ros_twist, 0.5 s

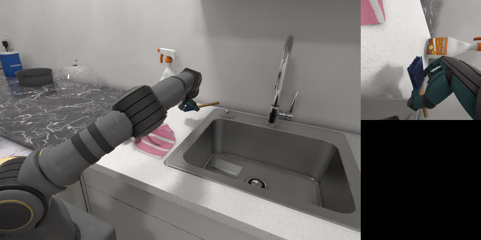R 694 -68 969, 50 -29 -82, 50 87 0, 20, tips 14 17 91, 14 60 92, 5 37 53. Camera -71 -386 1313, 81 40 -43, 45 -89 2

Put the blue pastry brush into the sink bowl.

twist: {linear: {x: -0.096, y: -0.203, z: 0.004}, angular: {x: 0.00, y: -0.01, z: -1.10}}
gripper: {position: 0.005}
thumb: {thumb_x: 0.002, thumb_y: 0.008, thumb_z: -0.004}
index: {index_x: 0.003, index_y: -0.006, index_z: -0.006}
middle: {middle_x: 0.000, middle_y: 0.000, middle_z: 0.000}
